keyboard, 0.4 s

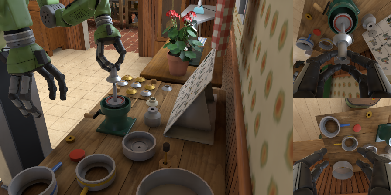R -254 302 514, 16 98 -6, 37 0 93, 72, tips 18 -44 147, 18 44 147, -18 44 147, -18 -44 147. L -115 313 792, 23 82 -52, 92 0 40, 16, tips 18 16 146, 18 -16 146, -18 -7 142, -18 4 141. Base. Camera 574, 0 48 88, 100 -1 0

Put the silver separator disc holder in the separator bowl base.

L> f39 x15
